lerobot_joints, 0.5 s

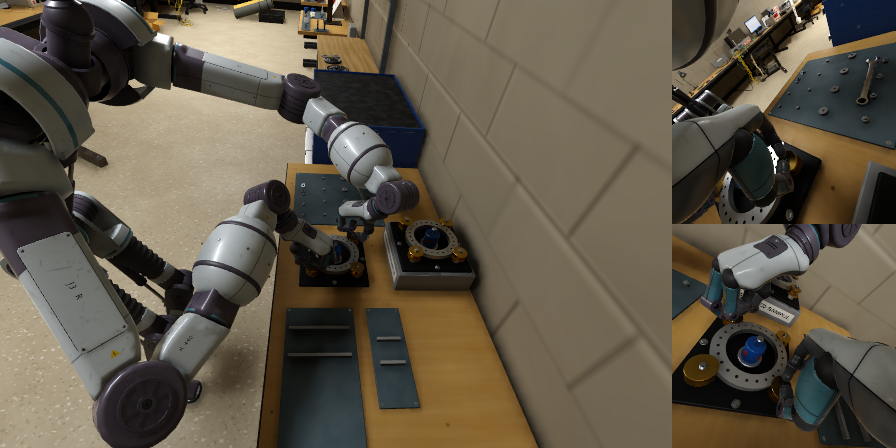R joints 60 41 -63 128 16 -100 81, 574 -102 850, 0 1 -100, 96 -27 0, 0, tips 22 42 134, 27 70 135, 9 56 79. L joints 98 13 -93 70 93 -113 -155, 691 24 850, 0 0 -100, 82 -58 0, 0, tips 25 -43 134, 27 -70 135, 9 -56 79. Torso joints 481. Base. Camera 548 -707 1554, 9 74 -66, 100 -5 8
{"right_j1.pos": 60.2, "right_j2.pos": 40.9, "right_j3.pos": -62.7, "right_j4.pos": 128.2, "right_j5.pos": 15.8, "right_j6.pos": -99.7, "right_j7.pos": 81.4, "right_grip.pos": 0, "right_thumb_x.pos": 21.7, "right_thumb_y.pos": 42.4, "right_thumb_z.pos": 133.7, "right_index_x.pos": 27.3, "right_index_y.pos": 69.9, "right_index_z.pos": 135.0, "right_middle_x.pos": 8.8, "right_middle_y.pos": 56.0, "right_middle_z.pos": 78.9, "left_j1.pos": 98.0, "left_j2.pos": 13.4, "left_j3.pos": -93.4, "left_j4.pos": 70.0, "left_j5.pos": 93.5, "left_j6.pos": -113.1, "left_j7.pos": -155.3, "left_grip.pos": 0, "left_thumb_x.pos": 24.5, "left_thumb_y.pos": -42.6, "left_thumb_z.pos": 133.7, "left_index_x.pos": 27.2, "left_index_y.pos": -69.8, "left_index_z.pos": 135.4, "left_middle_x.pos": 8.8, "left_middle_y.pos": -55.9, "left_middle_z.pos": 79.0, "t1.pos": 481.4, "forward.pos": 0.0, "left.pos": 0.0, "turn_left.pos": 0.0}

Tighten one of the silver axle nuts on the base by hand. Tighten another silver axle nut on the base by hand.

{"right_j1.pos": 66.2, "right_j2.pos": 51.9, "right_j3.pos": -66.9, "right_j4.pos": 126.5, "right_j5.pos": 34.4, "right_j6.pos": -66.3, "right_j7.pos": 45.1, "right_grip.pos": 7, "right_thumb_x.pos": 22.7, "right_thumb_y.pos": 36.2, "right_thumb_z.pos": 133.7, "right_index_x.pos": 27.3, "right_index_y.pos": 74.9, "right_index_z.pos": 135.2, "right_middle_x.pos": 8.8, "right_middle_y.pos": 56.0, "right_middle_z.pos": 78.8, "left_j1.pos": 99.2, "left_j2.pos": 17.2, "left_j3.pos": -94.3, "left_j4.pos": 66.3, "left_j5.pos": 111.2, "left_j6.pos": -99.2, "left_j7.pos": -125.7, "left_grip.pos": 7, "left_thumb_x.pos": 24.4, "left_thumb_y.pos": -38.0, "left_thumb_z.pos": 133.7, "left_index_x.pos": 26.1, "left_index_y.pos": -78.2, "left_index_z.pos": 135.6, "left_middle_x.pos": 8.8, "left_middle_y.pos": -54.9, "left_middle_z.pos": 84.0, "t1.pos": 481.2, "forward.pos": 0.0, "left.pos": 0.0, "turn_left.pos": 0.0}
